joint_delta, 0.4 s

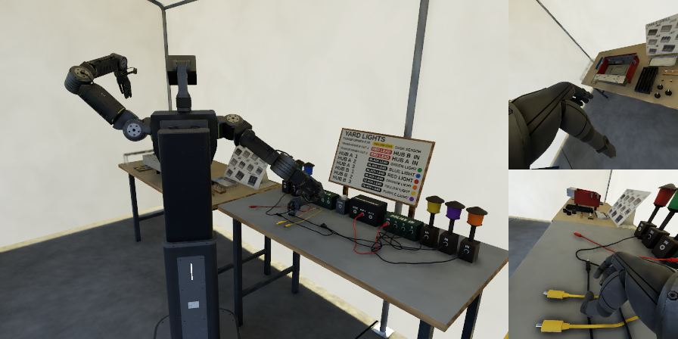R joints -59 36 40 77 120 -67 -71, 99 -498 866, -5 50 -87, 100 10 0, 16, tips 14 20 91, 14 59 92, 5 37 62, -9 34 55, -18 33 50. L joints -8 131 34 97 116 -70 30, 479 305 1435, 0 0 -100, -100 0 0, 81, tips 13 10 103, 18 -89 104, 3 -90 105, -11 -90 102, -24 -88 86. Torso joints 861. Base. Camera -1462 -54 1570, 95 -16 -28, -16 -99 0

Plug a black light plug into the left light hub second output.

R522418569541438552621501t500500500i500500500m500500500r500500500l501500499 L500501501498501499499500 T499 B500500500
